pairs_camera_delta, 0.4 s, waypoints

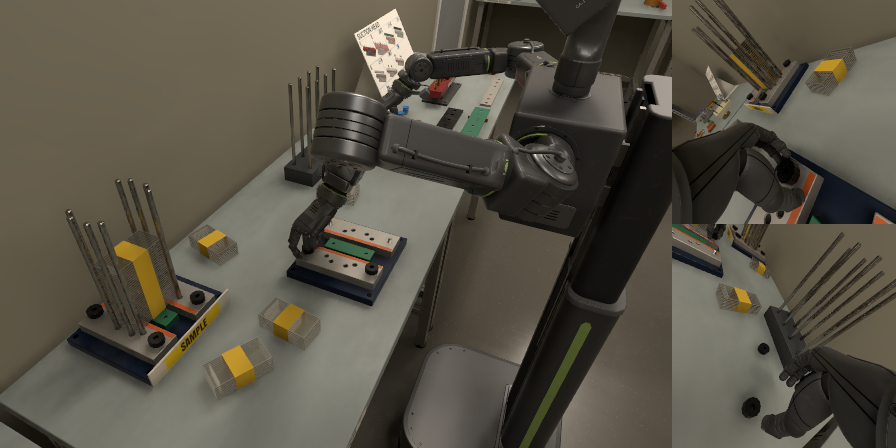R 140 -281 1357, -1 79 61, -97 14 -20, 45, tips 13 11 105, 17 69 105, 3 69 105, -11 69 102, -23 71 91. L -60 50 983, -1 80 60, 78 -37 50, 39, tips 12 -14 105, 20 -65 105, 5 -65 105, -9 -34 56, -18 -33 50. Base. Camera 691, 1 -79 -61

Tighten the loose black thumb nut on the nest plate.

R: position x=+0 y=+0 z=+0 rotation rx=+0.1 ry=+0.0 rz=+0.0 grip=+1 thumb thumb_x=+0 thumb_y=+0 thumb_z=+0 index index_x=+0 index_y=+0 index_z=+0 middle middle_x=+0 middle_y=+0 middle_z=+0 ring ring_x=+0 ring_y=+1 ring_z=+0 little little_x=+0 little_y=+0 little_z=+0 | L: position x=+1 y=+0 z=-1 rotation rx=-0.1 ry=+0.1 rz=+0.0 grip=-10 thumb thumb_x=+0 thumb_y=-5 thumb_z=+0 index index_x=+0 index_y=+4 index_z=+0 middle middle_x=+0 middle_y=+5 middle_z=+0 ring ring_x=+0 ring_y=+0 ring_z=+0 little little_x=+0 little_y=+0 little_z=-1 | base forward=+0 left=+0 turn_left=+0.0
